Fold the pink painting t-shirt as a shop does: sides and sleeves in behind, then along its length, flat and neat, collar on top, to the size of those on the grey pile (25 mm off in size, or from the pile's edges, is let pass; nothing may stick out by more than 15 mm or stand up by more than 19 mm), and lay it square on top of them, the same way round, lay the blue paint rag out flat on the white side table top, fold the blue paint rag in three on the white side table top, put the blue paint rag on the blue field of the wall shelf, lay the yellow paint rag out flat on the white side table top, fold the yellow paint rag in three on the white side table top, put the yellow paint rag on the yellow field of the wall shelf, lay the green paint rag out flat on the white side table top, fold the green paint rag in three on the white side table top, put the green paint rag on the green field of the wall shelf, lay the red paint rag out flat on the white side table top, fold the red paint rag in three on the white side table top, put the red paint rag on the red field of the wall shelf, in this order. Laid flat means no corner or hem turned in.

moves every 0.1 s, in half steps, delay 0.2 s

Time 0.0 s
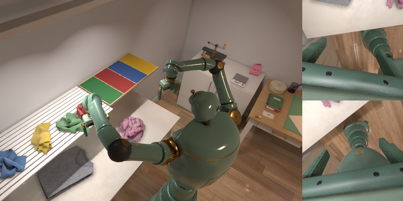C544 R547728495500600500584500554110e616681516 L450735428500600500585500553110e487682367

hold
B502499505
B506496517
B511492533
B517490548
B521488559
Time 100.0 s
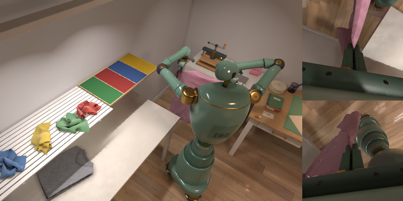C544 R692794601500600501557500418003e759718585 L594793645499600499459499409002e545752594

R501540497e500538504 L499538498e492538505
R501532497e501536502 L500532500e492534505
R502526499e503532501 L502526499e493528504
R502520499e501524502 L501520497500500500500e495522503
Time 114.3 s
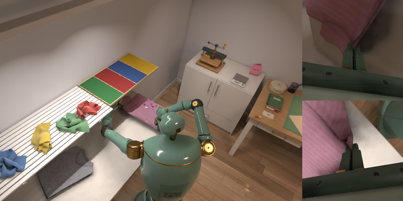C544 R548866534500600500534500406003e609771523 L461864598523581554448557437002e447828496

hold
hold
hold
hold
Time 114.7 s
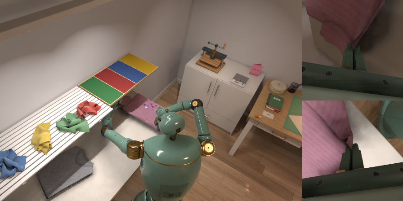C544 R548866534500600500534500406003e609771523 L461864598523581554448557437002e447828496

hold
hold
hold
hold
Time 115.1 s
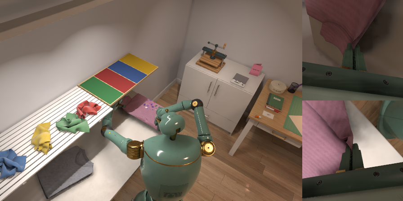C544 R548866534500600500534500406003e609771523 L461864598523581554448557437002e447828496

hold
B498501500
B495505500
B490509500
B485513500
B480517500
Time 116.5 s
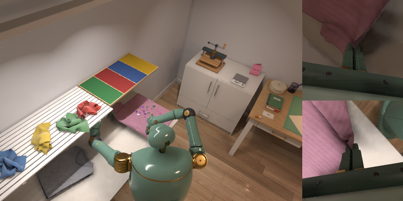C544 R529866508500600500534500406003e589771497 L441864572523581555448558436002e427828470

B457536500
R499498498 B459535500
B460534500
B462532500
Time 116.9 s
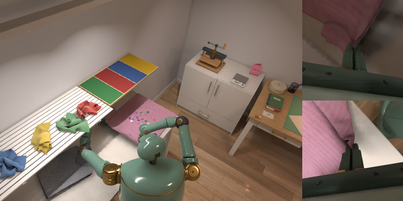C544 R514866488500600500534500406003e575771477 L427864552523581555448558437002e413828450

B464531501
B467529501
B471525500
B474522500
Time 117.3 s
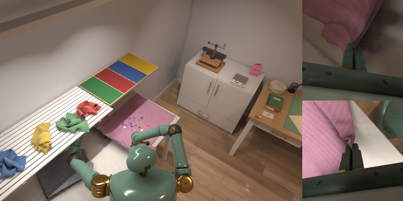C544 R499866468500600500534500406003e559771456 L412864532523581555449558436002e397828428

L502498499 B479517500
B484513500
B489509500
B494505500
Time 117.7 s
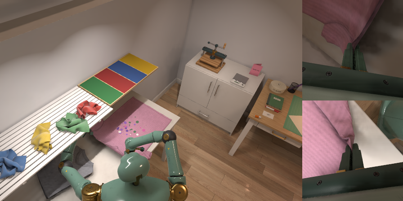C544 R492866457500600500534500406003e552771445 L404864521523581555449558437002e390828418

hold
hold
hold
hold
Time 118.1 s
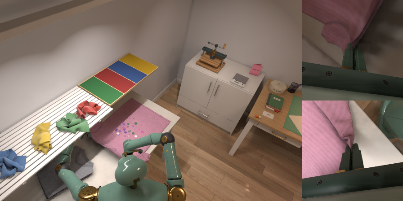C544 R490866455500600500534500406003e551771444 L403864519523581555449558436002e389828417

hold
hold
hold
hold
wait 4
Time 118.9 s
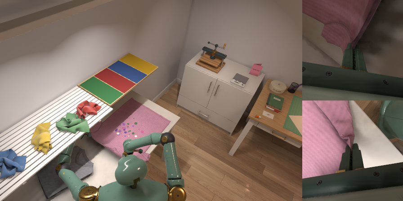C544 R490866455500600500534500406003e551771444 L403864519523581555448557436002e389828417

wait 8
R499502498 L501502497
R497506495500498500500 L501506497
R497514492500496500500 L497510495
R498518489500494500500 L494514494
R496520490500492500500 L494516494
R495520492502494499500 L496516493
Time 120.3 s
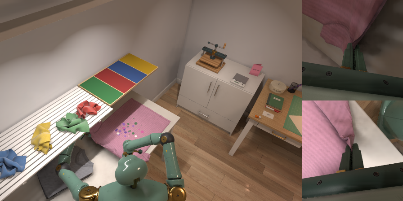C544 R489868454500600500536500407003e549773444 L402866518523581555448557436002e388829416

R495520492502494499500 L496514490
R496518490500494500500 L496514490
R496518490500494500500 L499516491
R496520493500494500500 L500516493
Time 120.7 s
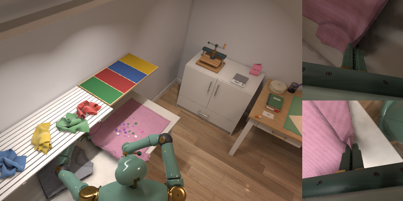C544 R488872453500600501540501408003e547775445 L401869517523581555449557436002e388830414

R496516493500494500500 L499512494
R499508494 L497506495
R500504496 L498502497
hold
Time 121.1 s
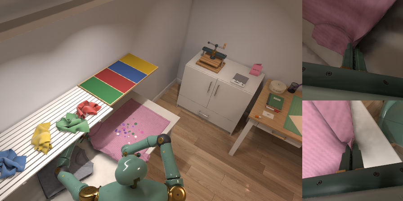C544 R487876451500600500544500410003e546778445 L401873515523581555448558436002e387832413

hold
hold
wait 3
R501500497500498500514 L500498500500500500514
R501500497500498500505 L500498500500500500505
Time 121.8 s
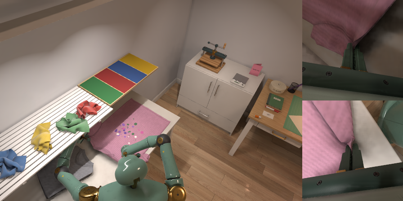C544 R487877451500600500545500410003e545778446 L401873515523581555448557436002e387832412

R499498498500500500513 L501498497500500500516
hold
R498494497500500500511 L499496494500500500507
R496488490 L494490487
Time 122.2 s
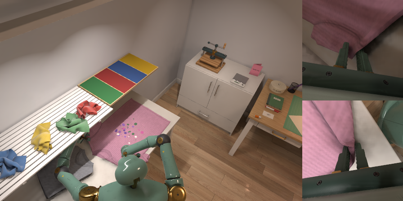C544 R487877451500600500545500411018e545778446 L401873515523581554449557436018e387832412

R493478485500500500503 L492484479500500500503
R489468483500498500500 L490478473
R488464484500490500505 L492476472500500500504
R490460487500480500500 L496476474
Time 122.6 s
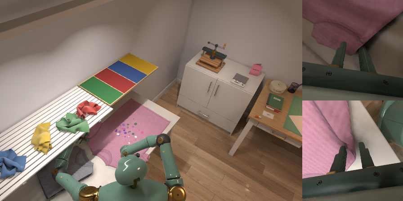C544 R486874449500600500545500411028e545776445 L399871512523581554449557436028e385832410

R492458491500474500504 L501478476500500500505
R496456493500470500500 L504476476
R497454495500470500505 L504476476500500500505
R497456495499472498500 L505476478
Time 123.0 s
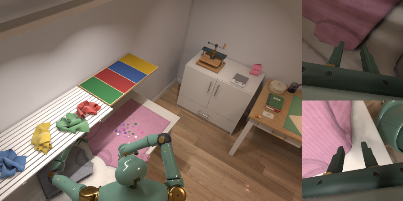C544 R484864446500600501561501421037e547772443 L399865505522581555449557436037e379829404

R497462495497474499500 L504480481
R498472497498480501500 L502486485
R499482498500488500500 L503490489
R501492497
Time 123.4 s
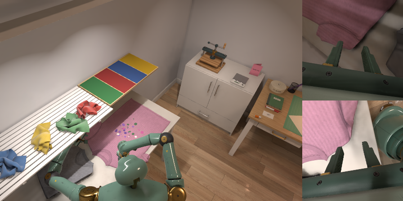C544 R483855445500600500575500434042e549770443 L400862501522581555449557436042e377827400

R501498497500500500505 L499498498500502500505
R499498498500500500500
hold
R499500498500500500497 L502498499500500500497
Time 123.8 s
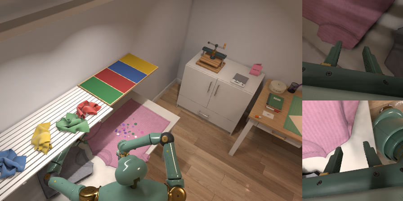C544 R483855445500600500577500436047e549769442 L400861501523581555448557437047e376827400

R502500499
hold
hold
hold
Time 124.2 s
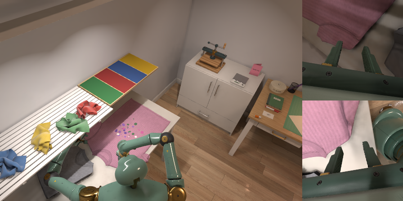C544 R483855445500600500577500436044e549769442 L400861501523581554448557437044e376827400

hold
B501498502
B503495505
B506491508
B508488510
B509486512
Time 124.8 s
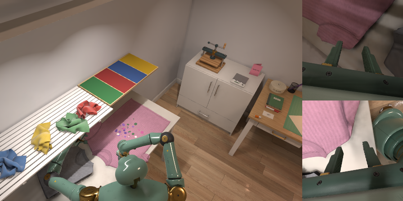C544 R483854446500600500577500436044e550769445 L400861501522581555449557436044e378827400

B511483515
B513480518
B515478520
B516476521
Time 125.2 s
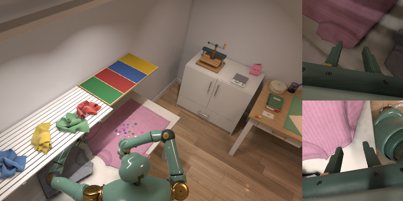C544 R485854449500600500579500439044e551769449 L400861501520581555451557434044e381827399

B518474523
B519472525
B520470527
B522468529
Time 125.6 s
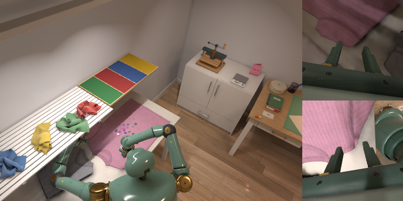C544 R488854457500600500584500445044e555769463 L399861502516581557456557431044e389827399

B522467529
B523466530
B524466531
B524465532
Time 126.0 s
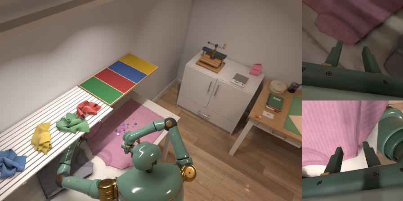C544 R492855465500600500588500453044e557769478 L399861503511581558462557427044e397827400

L500500500 B524465531
B524464531
B524465531
B524465531
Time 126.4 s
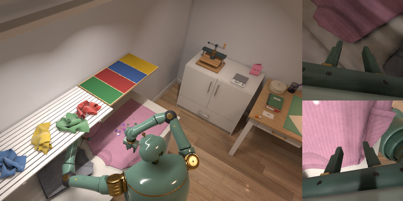C544 R494854476500600500592500462044e558769495 L398861504505581559469557424044e407827401

B523466531
B522467530
B522468528
B521469527
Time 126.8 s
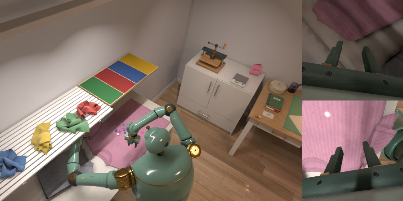C544 R496855486500600500596500470044e557769511 L397861505500581559477557421044e416827403

B520471526
B518473525
B516475522
B515477520
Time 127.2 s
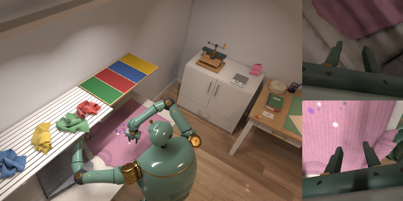C544 R496855494500600500597500477044e556769521 L397861506495581559482557420044e421827405

B514480518
B512483515
B510485513
B508487511
